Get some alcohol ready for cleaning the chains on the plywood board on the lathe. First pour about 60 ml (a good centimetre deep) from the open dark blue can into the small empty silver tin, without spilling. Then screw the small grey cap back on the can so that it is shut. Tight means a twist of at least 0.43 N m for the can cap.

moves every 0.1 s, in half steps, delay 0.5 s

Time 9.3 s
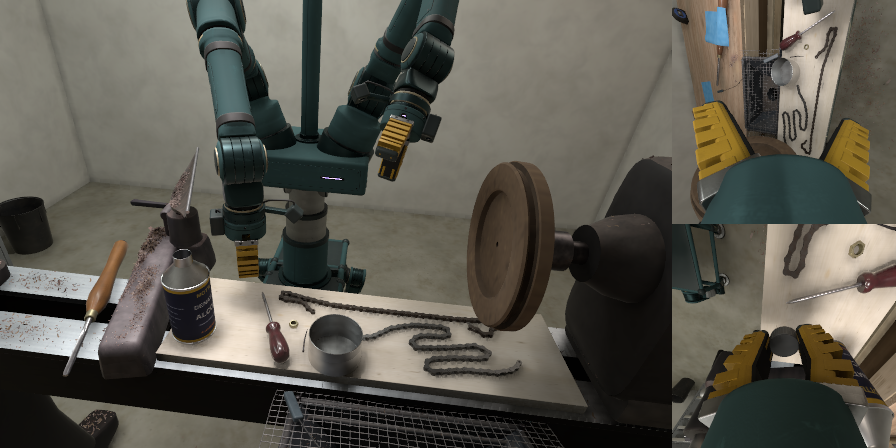C530 R465605396499600499524500403027e444509461 L522560400468579448517559579087e554476494

R518432503500496500500 L483514494496484517500
R517412504500492500500 L479516493496480522500
R512400503500486500500 L475520492495478526500
R504396501500482500500 L473520491495478528500
R499392498502480500500 L474522489494478530500
R498392493502476500500 L474522489496478532500
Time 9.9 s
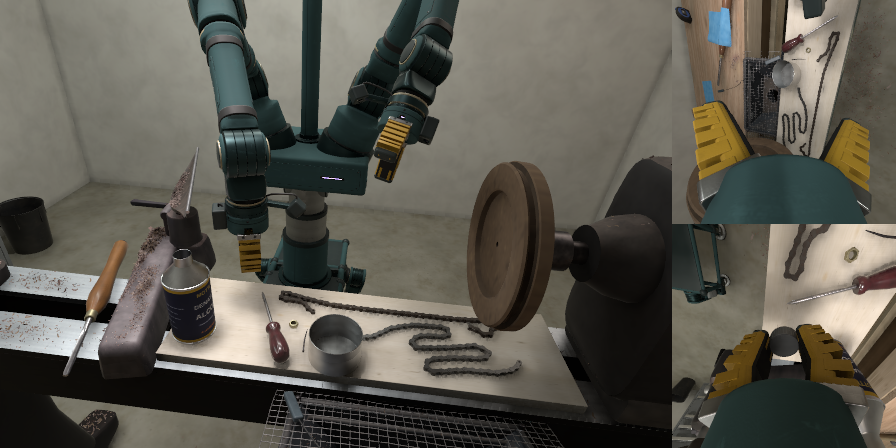C530 R466601396499600499524499403027e444507463 L521560400466577446512561579087e555477494

R489404487502470500500 L474522489495480534500
R479420478500464500500 L473520491495480534500
R469444469500462500500 L472520489495482534500
R465466466500462500500 L470520488495484534500
R464482464500462500500 L468524490495484534500
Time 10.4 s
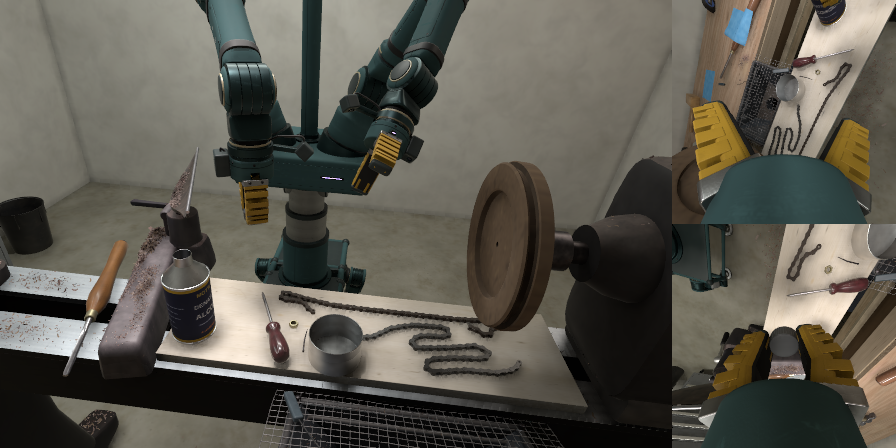C530 R468576396499600499536499407027e442497470 L514565397461567436483563576087e563482489

R463488459500462500500 L465524491495484534500
R463496459500462500500 L461524492497486534500
R459500458500462500500 L459528491497486536500
R462502457500462500500 L454530492497488536500
R462502457500462500500 L453532492494490538500
